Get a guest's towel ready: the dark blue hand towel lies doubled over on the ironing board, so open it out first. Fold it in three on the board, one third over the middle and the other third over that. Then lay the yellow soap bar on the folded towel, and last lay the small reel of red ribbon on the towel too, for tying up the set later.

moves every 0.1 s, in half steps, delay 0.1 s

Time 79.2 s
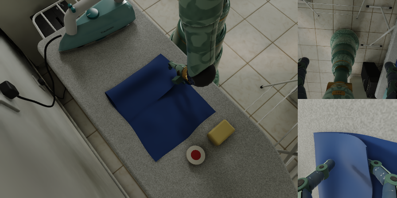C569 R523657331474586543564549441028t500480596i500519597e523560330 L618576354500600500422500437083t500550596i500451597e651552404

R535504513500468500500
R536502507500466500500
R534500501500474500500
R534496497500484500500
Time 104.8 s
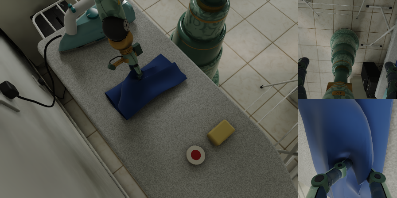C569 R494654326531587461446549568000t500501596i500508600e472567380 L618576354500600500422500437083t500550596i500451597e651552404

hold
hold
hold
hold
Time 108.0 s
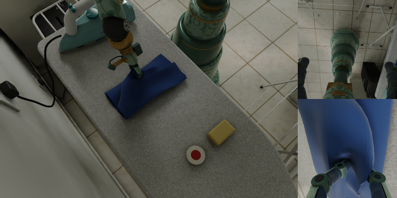C569 R494654326531587461446549568000t500501596i500508600e472567380 L618576354500600500422500437083t500550596i500451597e651552404

hold
hold
hold
hold
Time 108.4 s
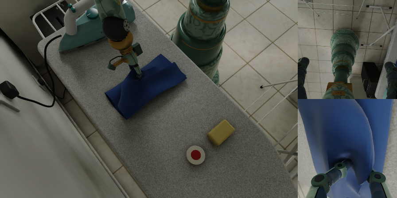C569 R494654326531587461446549568000t500501596i500508600e472567380 L618576354500600500422500437083t500550596i500451597e651552404

hold
hold
hold
hold
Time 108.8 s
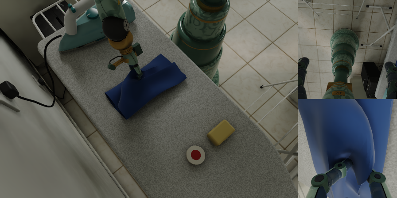C569 R494654326531587461446549568000t500501596i500508600e472567380 L618576354500600500422500437083t500550596i500451597e651552404

hold
hold
hold
hold
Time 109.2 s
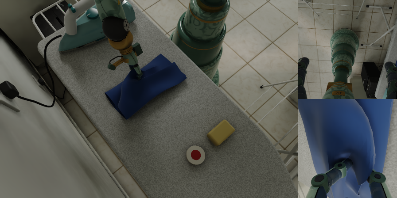C569 R494654326531587461446549568000t500501596i500508600e472567380 L618576354500600500422500437083t500550596i500451597e651552404

R505496497
R512496490
R513496487
R511498488
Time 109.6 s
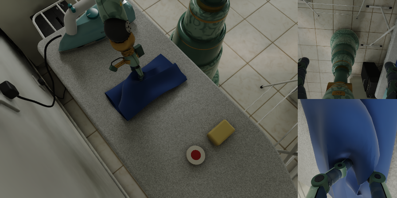C569 R496654323531587461446549568000t500500596i500508600e473566377 L618576353500600500422500437083t500550596i500451597e651552404

R507498496
Ri500468477
hold
hold
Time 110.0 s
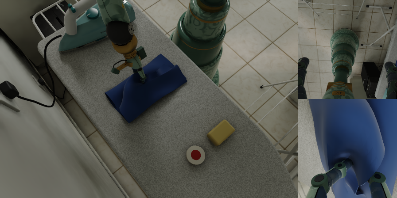C569 R497654322531587461446549568000t500500596i500508600e474566376 L618576354500600500422500437083t500550596i500451597e651552404

hold
hold
Rt500516489i500469478
Rt500507494i500478486
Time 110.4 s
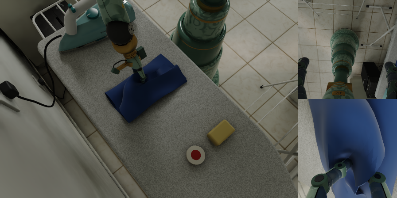C569 R497654322531587461446549568000t500500596i500508600e474566376 L618576354500600500422500437083t500550596i500451597e651552404

Rt500491499i500497495
Rt500481500i500510497
Rt500480501i500512497
hold
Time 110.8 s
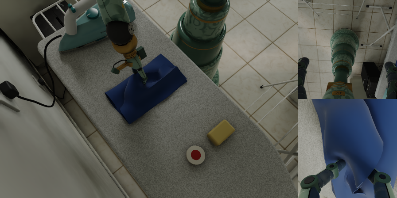C569 R497654322531587461446549568017t500485596i500513597e474566376 L618576354500600500422500437083t500550596i500451597e651552404

Rt500495500i500507500
Ri500502500
Rt500501500
R498498504
